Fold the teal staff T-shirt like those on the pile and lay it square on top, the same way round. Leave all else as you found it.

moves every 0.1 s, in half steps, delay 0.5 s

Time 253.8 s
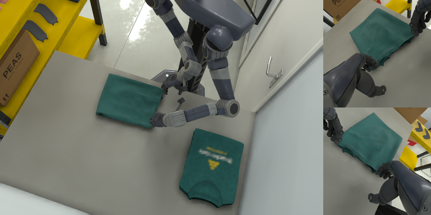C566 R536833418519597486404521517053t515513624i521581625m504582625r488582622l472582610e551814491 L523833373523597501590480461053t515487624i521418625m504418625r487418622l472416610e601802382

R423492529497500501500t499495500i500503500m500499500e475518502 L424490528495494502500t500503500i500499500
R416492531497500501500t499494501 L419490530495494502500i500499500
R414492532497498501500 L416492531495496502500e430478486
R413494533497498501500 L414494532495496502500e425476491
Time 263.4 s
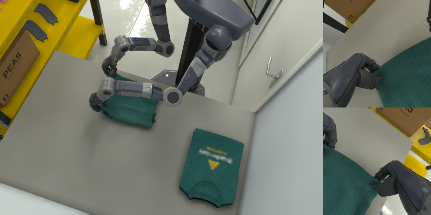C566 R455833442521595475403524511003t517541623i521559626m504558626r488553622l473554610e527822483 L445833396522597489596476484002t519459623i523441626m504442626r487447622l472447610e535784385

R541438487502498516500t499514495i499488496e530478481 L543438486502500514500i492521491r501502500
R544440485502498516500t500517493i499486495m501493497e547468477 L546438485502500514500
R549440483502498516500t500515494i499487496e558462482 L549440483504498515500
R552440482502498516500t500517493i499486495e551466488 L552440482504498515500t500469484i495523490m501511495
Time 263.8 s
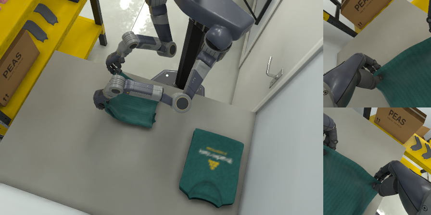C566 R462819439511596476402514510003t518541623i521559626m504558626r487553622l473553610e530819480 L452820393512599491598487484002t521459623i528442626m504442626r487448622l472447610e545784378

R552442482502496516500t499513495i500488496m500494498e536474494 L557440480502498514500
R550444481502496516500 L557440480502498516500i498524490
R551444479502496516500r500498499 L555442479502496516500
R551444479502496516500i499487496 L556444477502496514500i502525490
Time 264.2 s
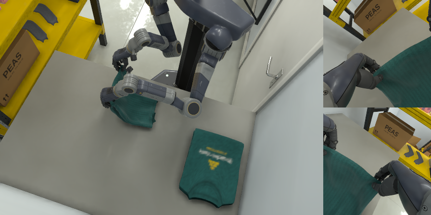C566 R472804435498597477400500509003t518541623i520560626m504558626r487553622l473553610e540813477 L463805389499600493599500485002t520459623i524440627m504443625r488449622l472448610e556785373

R549446478500494515500t499514495 L555446474502496514500t499469483l500501500
R546448475500494515500 L555448474502494516500m500510495
R544450474500492515500m501493497l500499500 L555450474502492516500t500469483r500501500e553504499
R540452474500490515500r500498500 L554450472502492514500
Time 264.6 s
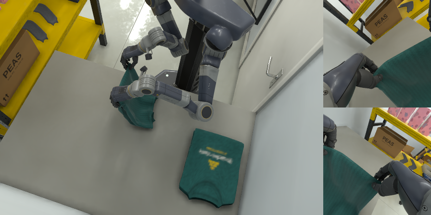C566 R483792430486597478401487506003t518541623i521560627m504558626r487553622l473553610e547808476 L475792384486599494598513487001t522458623i523440627m505444625r488450622l472448610e569786370

R536454474500490515500 L551450470501492513500
R531454474498492514500e515476491 L543452471501492513500
R525454474499490513500 L537454475501492512500
R520456476500490511500 L535456476500490511500
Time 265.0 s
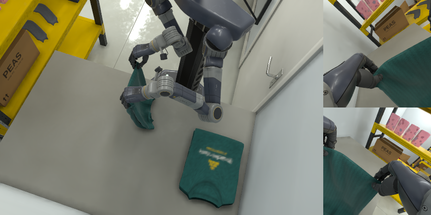C566 R493780424476594478403475501002t518541624i521559627m504558626r487552622l472553610e551804474 L487781377474597495596525492000t520457623i517440627m504445625r488450622l472449610e581788370

R514458478498490510500 L530458476500490511500
R509460480498488510500 L526460476500490509500
R504462480499488508500 L523462477499488506500
R503464479499488506500 L521464478499488506500
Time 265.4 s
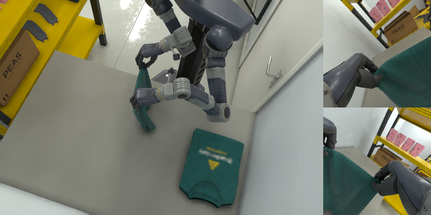C566 R499770418468591476406465494002t518541624i521559627m504558626r487552622l472552609e554799472 L496770371465594494594535499000t520457623i517440627m504445625r488451622l472449610e589789370

R500468480499488506500 L517466481499490506500
R498472484498490505500 L515470485499490506500e514488498
R501484494 L508482492
R502494501
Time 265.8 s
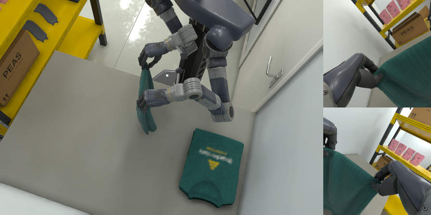C566 R501762413464589472409460487002t518541624i521559627m504558626r487551622l472552609e554795468 L501763366460591491591540505000t520457623i517440627m504445625r488451622l472449610e592787370

L500498504
hold
hold
R500498504499500502500
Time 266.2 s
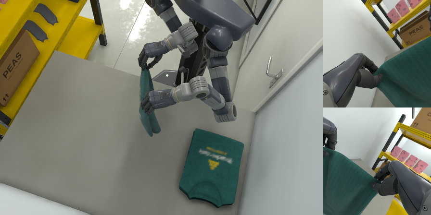C566 R501757408463588470412457481002t519541624i521559627m504557626r487551622l472552609e554792466 L504757361457590488589544511000t519457623i517440627m504445625r488451622l472449610e595784370

hold
L500498504
hold
hold
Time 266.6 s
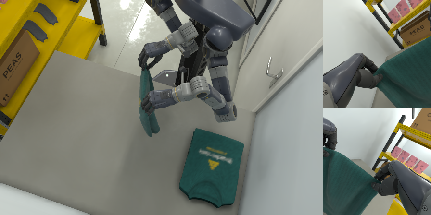C566 R501757408463588469412457481002t519541624i521559627m504557626r487551622l472552609e554792466 L504757362457590488589544511000t519457623i517440627m504445625r488451622l472449610e595784370

hold
hold
hold
hold
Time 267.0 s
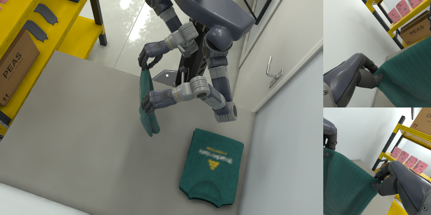C566 R501757409462587469412456482002t519541624i521559627m504557626r487551622l472552609e554792466 L504757362457590488589544511000t519457623i517440627m504445625r488451622l472449610e595784370

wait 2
L500496504
R500490504e504488502 L500488504e500490500
R500474504e504470502 L498472504e500474500
R501458503e503458499 L500456504e500460500
R500448504e500450496 L500448504e499454497
R500448504e501450494 L501448503e499452497
R500456504e499458497 L501456503e500460500
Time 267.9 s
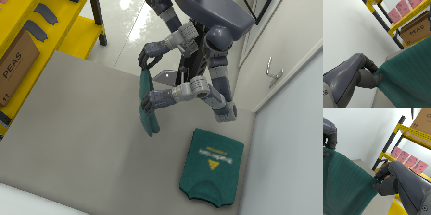C566 R500756408462587469412456482002t519541624i521559627m504557626r487551622l472552609e555791466 L504756362458590488589544511000t519457623i517440627m504445625r488451622l472449610e595783369

R501462503e498462499 L501460503e499464502
R500468504e498466504 L500468504e502470505
R500482504e498480505 L500482504e504482506
hold
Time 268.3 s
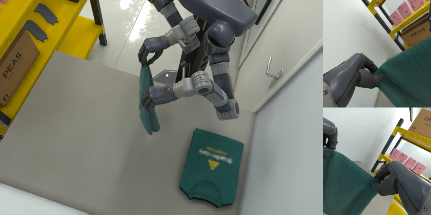C566 R501746409463587469412456482002t519541624i521559627m504557626r487551622l472552609e555781466 L504746362457590488589544511000t519457623i517440627m504445625r488451622l472449610e594773369

hold
hold
hold
hold
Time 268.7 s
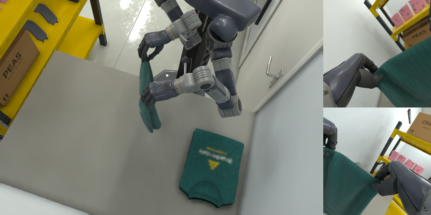C566 R501739409462587469412456482002t519541624i521559627m504557626r487551622l472552609e555774467 L504739362458590488589544511000t519457623i517440627m504445625r488451622l472449610e595767370

hold
hold
hold
hold
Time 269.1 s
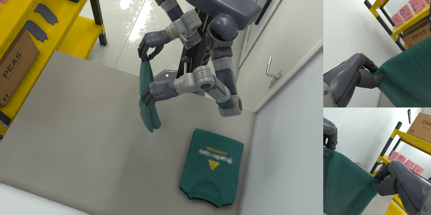C566 R501739408462587469412456482002t519541624i521559627m504557626r487551622l472552609e555774467 L504739362457590488589544511000t519457623i517440627m504445625r488451622l472449610e595767370

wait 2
R483500495500496500500 L487500494499496502500
R463502484499494502500 L472500483499494502500
R451502476498494504500 L462502477499492502500
R445502471498492504500 L459502473498492504500
R440502467498490504500t499516494i499486495m500493497 L457502470499490506500
R435504464498490504500t499520491i499484493m500492496e472498479 L453502468499490506500
R429504462498490505500t500523490i499482493m500491496e470496478 L447502466498490505500
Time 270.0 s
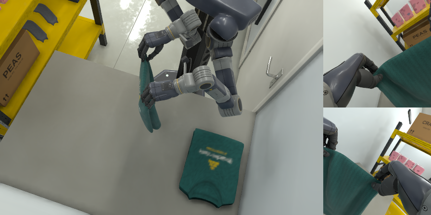C566 R498739407463587469413456480002t519541624i521559627m504557626r487551622l472552609e553774465 L502740360457589487589544512000t519457623i517440627m504445625r488451622l472449610e593766369

R426504460498488505500t500526487i499480492m501490495r501498499 L445502462498488505500
R420502458496488505500t501529485i499478491m501489495 L442504459498486505500e468488494
R417504454496488505500t501531482i500475489m501488494 L440504458498486505500
R418504453498486505500t502531483 L440502458498486505500
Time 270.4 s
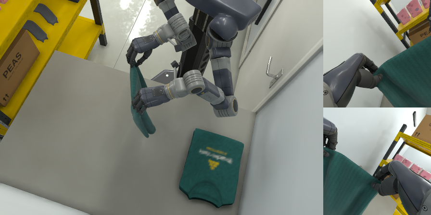C566 R484741398463586466416453474002t519542624i520559627m504557626r487551622l472552609e547774461 L491741352455588484586547519000t519457623i517440627m504445625r488451622l472449610e587766368

R419504455498486505500 L439504460498488505500
R421502456495488506500l500499500e451486478 L440504462498488505500
R423502457496488505500 L444502464498486505500
R428502459496488505500 L447500466496488505500
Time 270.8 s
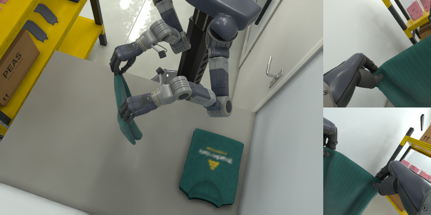C566 R466742387463584461420450467000t519543623i516560626m504556626r488550622l472552609e538772455 L478742342454586479582550526000t519457623i517440627m504445625r488451622l472449610e579764367

R434502462496490505500 L451502467496490505500
R439504464496490505500 L454502471498490505500
R444502469497492503500 L459502475498490505500
R452500474497492503500 L465500480497492503500e472484503
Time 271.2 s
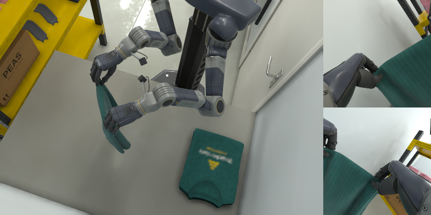C566 R449743376464583457425447460000t522544623i521560627m504556626r488550622l472551610e526769449 L465743332454585474578553533000t519457623i517440627m504445625r488451622l472449610e569761367

R463500479497494503500 L472500483497492503500
R481500489497496501500 L486496492
Rt498527485i498477490m500490495 L497496501
Rt497524488i498479492
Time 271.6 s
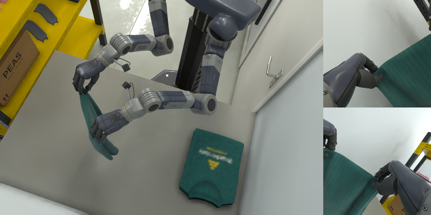C566 R435744367465581453429444456000t522544623i521560627m504556626r488550622l472551609e515766446 L454744324453583469574556538000t519457623i517440627m504445625r488451622l472449610e561759368

R502496505t496517493i499483494m500493497 L502498505
Rt496512495i500485495m501495497
Rt496513495
R498498505m501494497 L498498504
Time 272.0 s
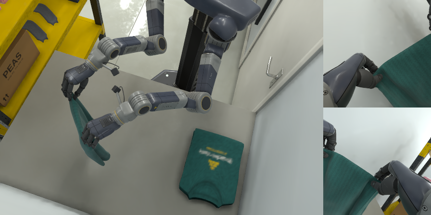C566 R430744364466580450432443455000t522544623i521560627m504556626r488550622l472551609e511764445 L450744321453582466572557539000t519457623i517440627m504445625r488451622l472449610e558757369

R497498507
L500496504
hold
hold
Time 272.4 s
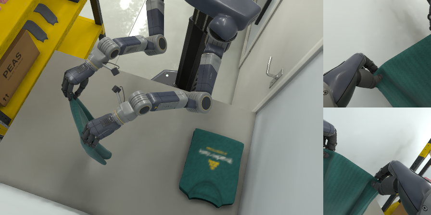C566 R430744364466580450432443455000t521543623i521560627m504556626r488550622l472551609e511764445 L450744322453582466572557539000t519457623i517440627m504445625r488451622l472449610e558757369

hold
hold
hold
hold
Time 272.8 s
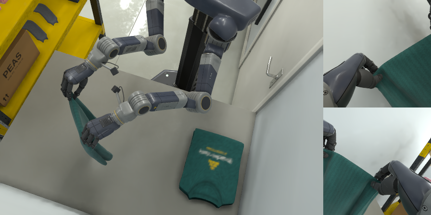C566 R429744364466580450432443455000t521543624i521560627m504556626r488550622l472551609e510764445 L450744322453582466572557539000t519457623i517440627m504445625r488451622l472449610e557757369

hold
hold
hold
hold
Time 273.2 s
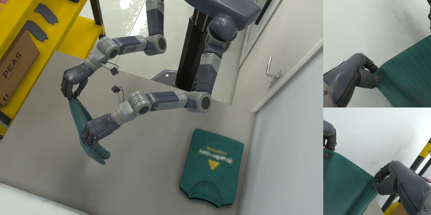C566 R429744364466580450432443455000t521543624i521560627m504556626r488550622l472551609e510764445 L450744322453582466572557539000t519457623i517440627m504445625r488451622l472449610e557757369

hold
hold
hold
hold
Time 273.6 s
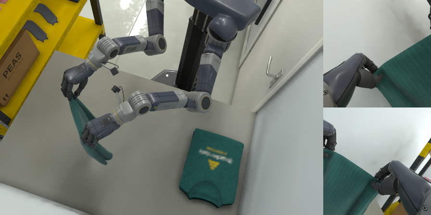C566 R429744364466580450432443455000t521543624i521560627m504556626r488550622l472551609e510764445 L450744322453582466572557539000t519457623i517440627m504445625r488451622l472449610e557757369

B500500502
B502500510
B504499521
B506498532
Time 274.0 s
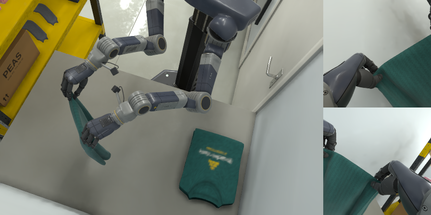C566 R429744364466580450432443455000t521543624i521560627m504556626r488550622l472551609e510764445 L450744322453582466572557539000t519457623i517440627m504445625r488451622l472449610e557757369

B508498543
B510498553
B512498560
B513497567
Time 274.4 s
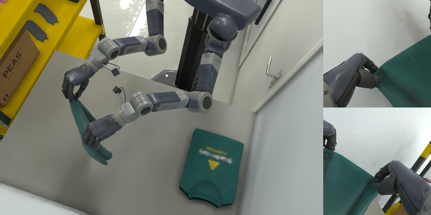C566 R434744358468580449434443452000t521543624i521560627m504556626r488550622l472551609e511764443 L456744317455582464570557542000t519457623i517440627m504445625r488451622l472449610e561757368

L500498504 B514497572
B514497575
B515498577
B515497577
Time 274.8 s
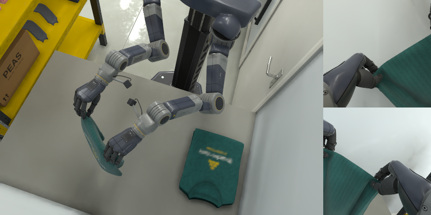C566 R451744339476580445441443443000t521542624i521559627m504556626r488550622l472551609e515764434 L479744301460582458563557552000t519457623i517440627m504445625r488451622l472449610e576757367

B514497574
B513497570
B512498564
B511498557
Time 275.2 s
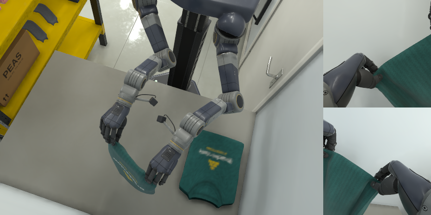C566 R487744312491580441458443430000t522542624i521559627m504556626r488550622l472551609e524764422 L524744282472582449548557566000t519457623i517440627m504445625r488451622l472449610e598757371

B509498549
B508498539
B506499528
B503499516
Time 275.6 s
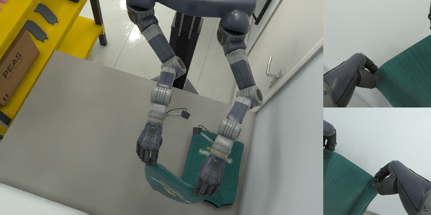C566 R517744299502580440472443423000t522542624i521559627m504556626r488550622l472551609e535764412 L559744276482582445535557574000t519457623i517440627m504445625r488451622l472449610e618757378

hold
hold
hold
hold
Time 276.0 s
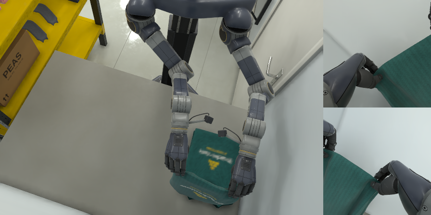C566 R540744293510580441482443420000t522542624i521559627m504555626r488550622l472551609e542764408 L584745276489582443525557578000t519457623i517440627m504445625r488451622l472449610e628757384

hold
hold
hold
hold
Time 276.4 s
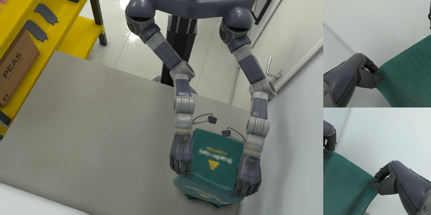C566 R540744293510580441482443420000t522542624i521559627m504555626r488550622l472551609e542764408 L584744277490582443524558578000t519457623i517440627m504445625r488451622l472449610e629757385

hold
hold
hold
hold
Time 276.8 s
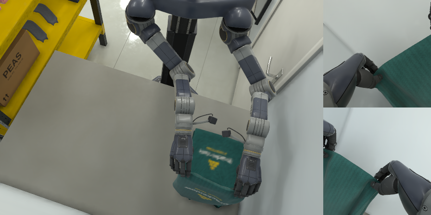C566 R540744293510580441482443420000t522542624i521559627m504555626r488550622l472551609e542764408 L584745276490582443524557578000t519457623i517440627m504445625r488451622l472449610e629757385

hold
hold
hold
hold
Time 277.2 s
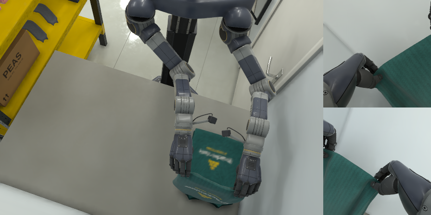C566 R540744293510580441482443420000t522542624i521559627m504555626r488550622l472551609e542764408 L584744276490582443524557578000t519457623i517440627m504445625r488451622l472449610e629757385

hold
hold
hold
hold
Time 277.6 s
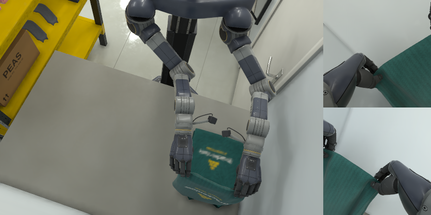C566 R540744293510580441482443420000t522542624i521559627m504555626r488550622l472551609e542764408 L584744276490582443524557578000t519457623i517440627m504445625r488451622l472449610e629757385

hold
hold
hold
hold
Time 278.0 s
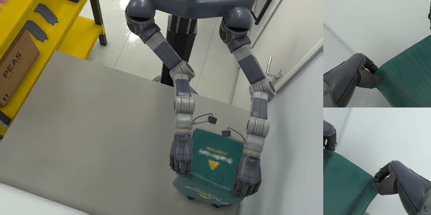C566 R540744293510580441482443420000t522542624i521559627m504555626r488550622l472551609e542764408 L584744276490582443524557578000t519457623i517440627m504445625r488451622l472449610e629757385

hold
hold
hold
R503498493 L502498495
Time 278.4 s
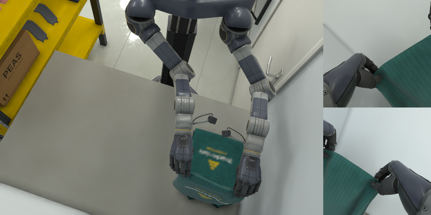C566 R540744293510580441482443420000t522542624i521559627m504555626r488550622l472551609e542764408 L584744276490582443524557578000t519457623i517440627m504445625r488451622l472449610e629757385

R510498483 L511498485
R512500477 L514498478
R515502476 L516500474
R515502476 L516502474
R514502473 L513502475
R512504473 L511504474
R510508474t495516493i500485495 L511506474
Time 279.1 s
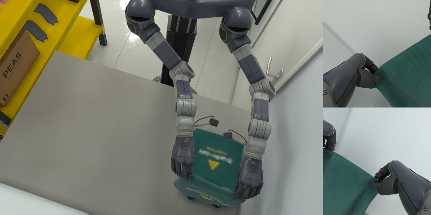C566 R542744289510580441482443420000t522542624i521559627m504555626r488550621l472551609e541762406 L586745273490582443524557578000t519457623i517440627m504445625r488451622l472449610e628756384

R510516474t495515494i500486495 L510516474
R508526473 L508526473500498500500
R505536478500498500500 L503534477
R502542486 L503540484
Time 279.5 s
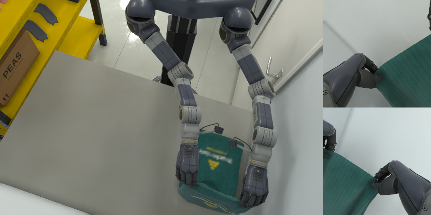C566 R546746281510580441482443420000t522542624i521559627m504555626r488550621l472551609e538758402 L590746265490582443525557578000t519457623i517440627m504445625r488451622l472449610e625753382

R502548496 L502548496
R499550506 L503550508
R502540514498500499500 L504542515
R505528522 L505528522
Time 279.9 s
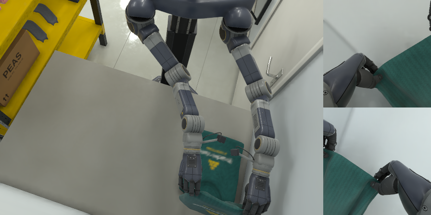C566 R548752276510580441483443420000t522542624i522559627m504555626r488550621l472551609e535757399 L592752260490582444524557579000t519457623i517440627m504445625r488451622l472449610e621751380

R510518537 L510516537e530530520
R513512550e524530535 L513510550e540534529
R514510552 L513510554e535536529
R513510550 L513510550
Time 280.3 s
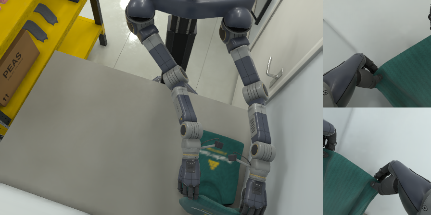C566 R549762275510580441483443420000t522542624i522559627m504555626r488550621l472551609e534763400 L593762259490582443524557578000t519457623i517440627m504445625r488451622l472449610e621758382

R511514544 L511514544
R507516538 L507514538
R507518534 L507516534
R508516532 L508516532
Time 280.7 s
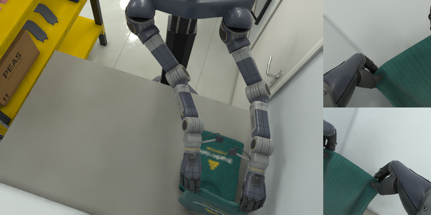C566 R553766286511580440483442420000t522542624i522559627m504555626r488550621l472551609e539770408 L597766270490582443524557578000t519457623i517440627m504445625r488451622l472449610e629766388

R509516530 L509516530
R508516527 L508516527
R505516524 L505514524
R503512519 L503512519
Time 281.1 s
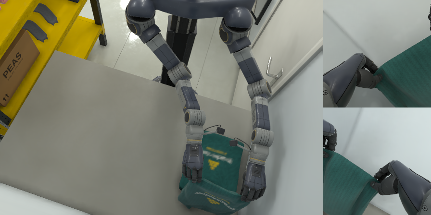C566 R555770293511580440483443420000t522542624i522559627m504555626r488550621l472551609e541777415 L599770276490582443524557578000t519457623i517440627m504445625r488451622l472449610e633773394

R500506511 L501506512
R498500505
hold
hold
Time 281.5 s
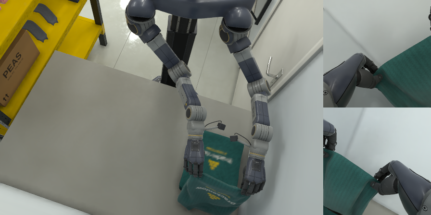C566 R557774298511580441483443420000t522542624i522559627m504555626r488550621l472551609e541782420 L601774282490582443524557578000t519457623i517440627m504445625r488451622l472449610e635778399

hold
hold
L498496504
R500498504
